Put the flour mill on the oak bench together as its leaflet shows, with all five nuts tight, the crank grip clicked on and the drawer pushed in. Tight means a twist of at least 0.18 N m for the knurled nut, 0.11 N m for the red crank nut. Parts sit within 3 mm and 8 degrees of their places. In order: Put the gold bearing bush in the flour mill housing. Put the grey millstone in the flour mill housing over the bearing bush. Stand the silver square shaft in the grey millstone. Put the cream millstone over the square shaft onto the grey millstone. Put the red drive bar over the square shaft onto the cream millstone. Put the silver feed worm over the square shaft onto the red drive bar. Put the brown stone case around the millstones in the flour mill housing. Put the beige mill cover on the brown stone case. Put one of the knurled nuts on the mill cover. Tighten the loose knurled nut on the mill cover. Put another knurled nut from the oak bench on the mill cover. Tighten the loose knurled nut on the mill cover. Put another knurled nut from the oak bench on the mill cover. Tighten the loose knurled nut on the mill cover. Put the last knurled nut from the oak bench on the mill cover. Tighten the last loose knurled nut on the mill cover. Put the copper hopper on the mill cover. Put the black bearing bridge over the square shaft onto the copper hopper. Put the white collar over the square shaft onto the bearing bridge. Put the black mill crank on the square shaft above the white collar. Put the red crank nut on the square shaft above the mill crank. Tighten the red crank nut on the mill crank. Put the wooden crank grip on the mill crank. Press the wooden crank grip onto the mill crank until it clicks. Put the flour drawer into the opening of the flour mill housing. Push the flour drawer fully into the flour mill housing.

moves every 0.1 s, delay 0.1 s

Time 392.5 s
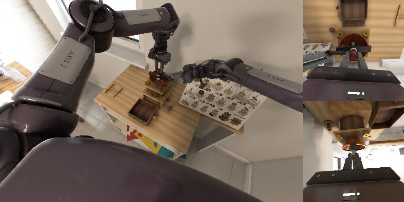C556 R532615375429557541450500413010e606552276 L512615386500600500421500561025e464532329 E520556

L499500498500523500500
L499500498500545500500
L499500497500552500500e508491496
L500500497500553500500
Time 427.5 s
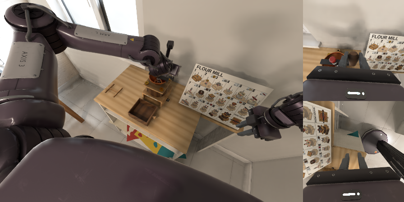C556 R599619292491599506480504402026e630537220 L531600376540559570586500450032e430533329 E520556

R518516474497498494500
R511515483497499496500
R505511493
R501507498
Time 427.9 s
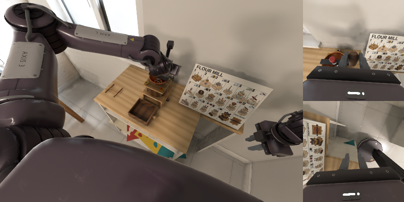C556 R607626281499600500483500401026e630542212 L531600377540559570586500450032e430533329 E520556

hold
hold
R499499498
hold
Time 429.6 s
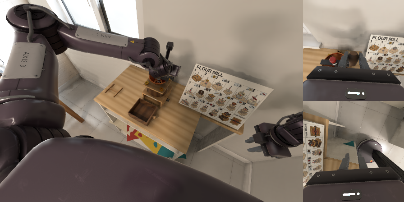C556 R608628280500600500483500401026e630542212 L531600377540556573588501452032e430533329 E520556

L501503501514495494500
L501503501514495494500e515502504
L501503500514495493500
L501502500515495493500
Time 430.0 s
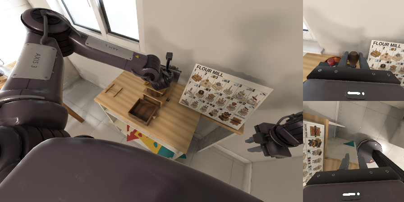C556 R608628280500600500483500401026e630542212 L532602378538536585591502458032e434536331 E520556

L500502500513496494500
L500501500511497495500
L499501500509497496500
L499500500507498496500
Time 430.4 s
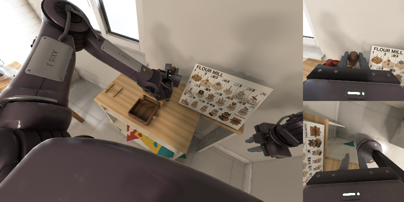C556 R608628280500600500483500401026e630542212 L532603378535516592593502464032e446532331 E520556

L499500499505499497500
hold
L498500499501500500500
hold
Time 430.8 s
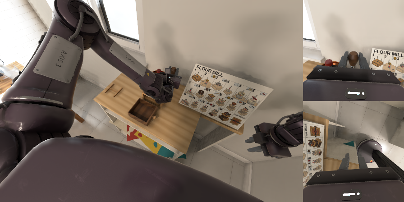C556 R608628280500600500483500401026e630542212 L533603378534509594594501466032e453531331 E520556

hold
hold
hold
L500503500
L500508499
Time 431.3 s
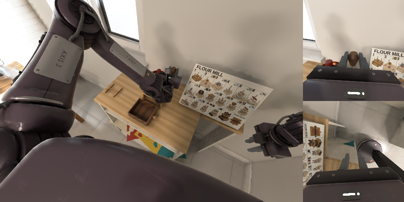C556 R608628280500600500483500401026e630542212 L533603378534509594594501466032e453530331 E520556

L500509499
L499508499
L498507499
L498505499
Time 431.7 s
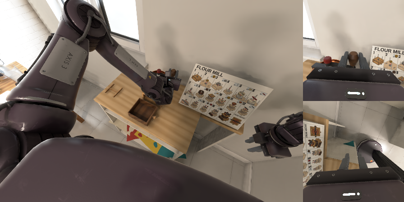C556 R608628280500600500483500401026e630542212 L533607378534509594594501466032e456532331 E520556

L499502499
hold
hold
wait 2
L498499500500500499522
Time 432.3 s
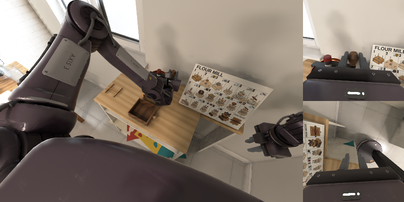C556 R608628280500600500483500401026e630542212 L533609378534509594594501466032e458533331 E520556

hold
hold
hold
hold
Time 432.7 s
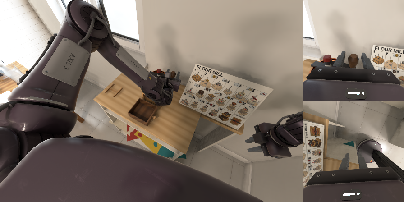C556 R608628280500600500483500401026e630542212 L533609378534509594594500466054e458533331 E520556

hold
L498499496
L496499490
L493495486
L492489483
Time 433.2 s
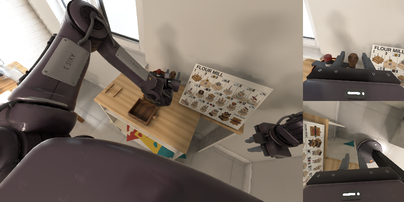C556 R608628280500600500483500401026e630542212 L532608375534509594594500466054e456532331 E520556

L494488486497500502500
L498491493490500504500
L500494499485500505500
L499495502485500505500
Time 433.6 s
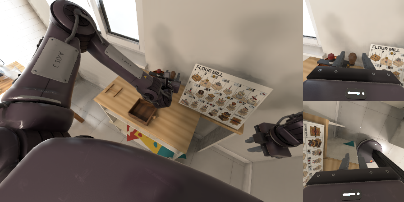C556 R608628280500600500483500401026e629542212 L531604371534517593594501466054e446535332 E520556

L499495502487500505500e468553495
L500495502487500505500e486547495
L500494502487500504500e500540495
L500495502485500505500e513530500
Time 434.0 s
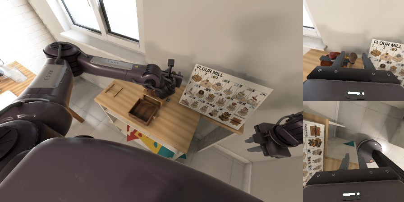C556 R608628280500600500483500401026e630542212 L532603372531540586594501466054e431559330 E520556

L500496502483500506500e524511504
L499496501481500507500e527488507
L499495501478500508500e526470509
L499495500476500509500e524456508
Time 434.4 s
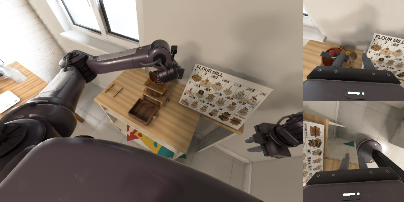C556 R608628280500600500483500401026e630542212 L532602373527563573594500465054e438563331 E520556

L498495500475500510500e525450504
Re500495504 L499494500475500509500e527450500
L499495500475500509500e533455496
L499495501476500509500e539459491
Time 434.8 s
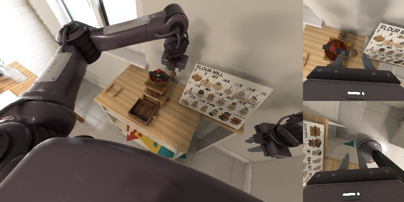C556 R608628280500600500483500401026e630542212 L532600374515591540594500465054e452538333 E520556

L500498502477500508500e547467487
L500500502480500507500
L499503501483500506500
L499505500488500503500
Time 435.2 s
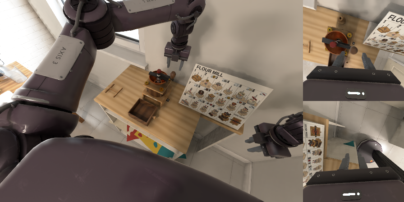C556 R608628280500600500483500401026e630542212 L532600375504599511594500465054e467528328 E520556

L499505500e524500491
L497507498499500500500e511500496
Le506503499
hold
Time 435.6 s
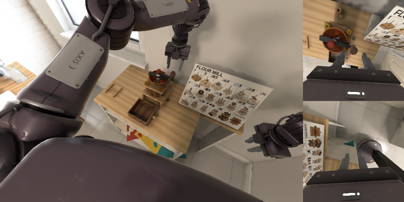C556 R608628280500600500483500401026e629542212 L532602376500600500594500465054e477526324 E520556

hold
hold
hold
hold
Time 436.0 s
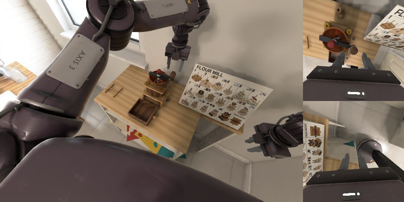C556 R608628280500600500483500401026e629542212 L532603376500600500594500465054e478527324 E520556

hold
hold
hold
hold
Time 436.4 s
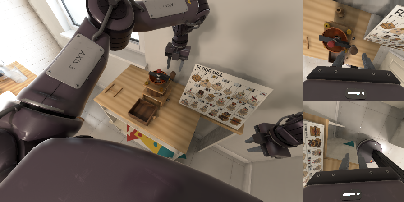C556 R608628280500600500483500401026e630542212 L532603376500600500594500465054e477527324 E520556

L497500498
hold
hold
L498504497
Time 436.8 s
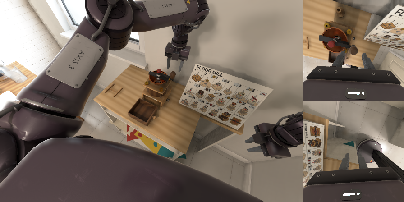C556 R608628280500600500483500401026e629542212 L532603376500600500594500465054e477527324 E520556

L498510497
L498515498e504505500
L498519499e504503499
L498517498e504504500
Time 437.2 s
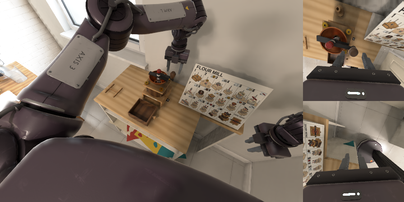C556 R608628280500600500483500401026e630542212 L532608375500600500594500465054e476528325 E520556

L497513498e504506501
L497508498500499500500e504505500
L498505498
hold
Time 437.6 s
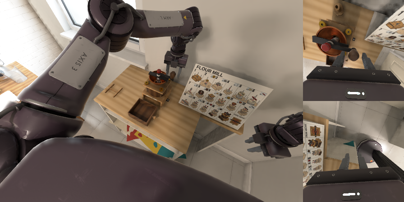C556 R608628280500600500483500401026e630542212 L532613375500600500594500465054e476529325 E520556

hold
L498500499500500500466
hold
hold
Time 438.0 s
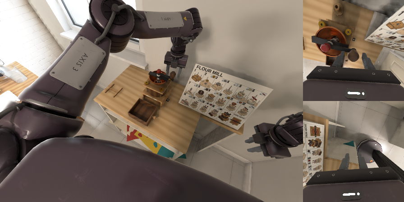C556 R608628280500600500483500401026e629542212 L532614375500600500594500466054e477529325 E520556

hold
hold
hold
L498499498
